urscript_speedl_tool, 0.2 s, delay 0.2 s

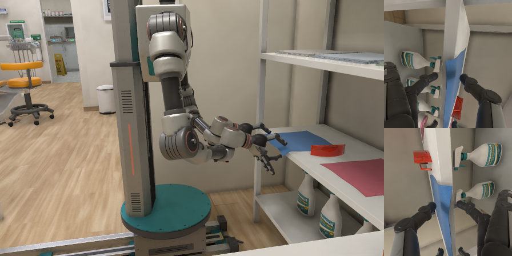R 362 482 1228, 93 34 17, -33 94 -6, 40, tips 0 -33 145, 23 99 133, 0 25 147, -23 103 129. L 334 481 1390, 92 34 17, 33 -94 6, 43, tips 0 33 145, 23 -100 132, 0 -27 147, -23 -100 132. Base. Camera 477, -1 29 96, 100 3 0

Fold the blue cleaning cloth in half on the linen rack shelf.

speedl(in_tool([0.001, -0.012, -0.004, 0.00, 0.00, 0.00]), a=5) # right
rq_move(203) # right
set_thumb([0.000, 0.013, 0.000]) # right
set_index([0.000, 0.000, 0.000]) # right
set_middle([0.000, -0.014, 0.000]) # right
set_ring([0.000, 0.000, 0.000]) # right
speedl(in_tool([0.003, 0.011, -0.003, 0.00, 0.00, 0.00]), a=5) # left
rq_move(200) # left
set_thumb([0.000, -0.016, 0.000]) # left
set_index([0.000, 0.000, 0.000]) # left
set_middle([0.000, 0.014, 0.000]) # left
set_ring([0.000, 0.000, 0.000]) # left
set_base([0.000, 0.000, 0.00])
